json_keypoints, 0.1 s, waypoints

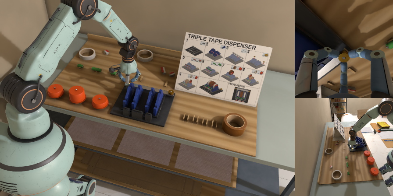R 457 -206 44, -1 1 -100, 96 29 0, 27, tips 0 -21 133, 19 11 133, -18 11 133. Base. Camera -607 -635 1035, 69 21 -69, 32 -95 3
{"arm": {"points": [457.3, -207.3, 164.1, 434.1, -213.3, 44.2, 478.9, -199.7, 44.0], "thumb": [0.0, -21.2, 133.0], "index": [18.7, 10.7, 133.1], "middle": [-18.4, 11.0, 133.0]}, "base": [0.0, 0.0, 0.000]}

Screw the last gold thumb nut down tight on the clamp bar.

{"arm": {"points": [457.2, -206.9, 164.2, 435.7, -212.1, 44.3, 477.4, -200.1, 44.2], "thumb": [0.0, -23.2, 133.0], "index": [18.2, 10.5, 132.3], "middle": [-13.4, 8.0, 133.0]}, "base": [-0.5, 0.0, 0.000]}
